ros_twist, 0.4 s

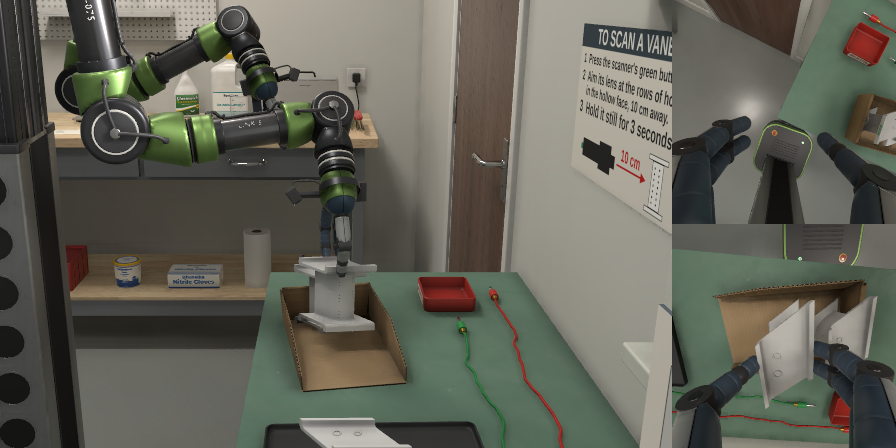R 461 -235 980, 0 -1 -100, -8 100 -1, 52, tips 0 -33 145, 12 36 147, -12 36 147. L 375 149 1120, 23 6 -97, 26 -97 0, 72, tips 0 45 146, 12 -44 147, -12 -44 147. Base. Camera 326 -1427 1397, 11 95 -28, 99 -11 0

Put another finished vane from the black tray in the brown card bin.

right_twist: {linear: {x: 0.000, y: -0.001, z: -0.069}, angular: {x: 0.00, y: 0.00, z: 0.00}}
right_gripper: {position: 0.037}
right_thumb: {thumb_x: 0.000, thumb_y: 0.000, thumb_z: 0.000}
right_index: {index_x: 0.000, index_y: 0.000, index_z: 0.000}
right_middle: {middle_x: 0.000, middle_y: 0.000, middle_z: 0.000}
left_twist: {linear: {x: 0.000, y: 0.000, z: 0.000}, angular: {x: 0.00, y: 0.00, z: 0.00}}
left_gripper: {position: 0.072}
left_thumb: {thumb_x: 0.000, thumb_y: 0.000, thumb_z: 0.000}
left_index: {index_x: 0.000, index_y: 0.000, index_z: 0.000}
left_middle: {middle_x: 0.000, middle_y: 0.000, middle_z: 0.000}
cmd_vel: {linear: {x: 0.000, y: 0.000}, angular: {z: 0.000}}
